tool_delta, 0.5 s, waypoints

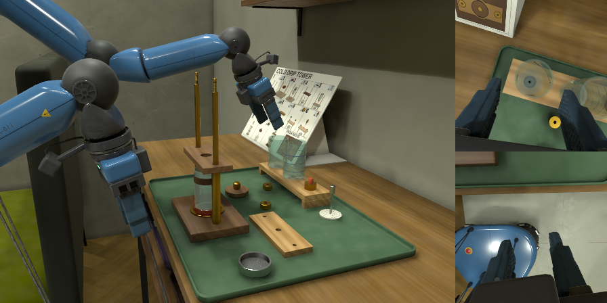R -148 284 561, 19 98 10, 48 0 -88, 40. L 110 211 992, 42 88 22, 45 1 -89, 65. Base. Camera 378, 0 29 96, 100 0 0

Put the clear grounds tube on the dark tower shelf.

R500500500 L504502515492513512500 B500500500
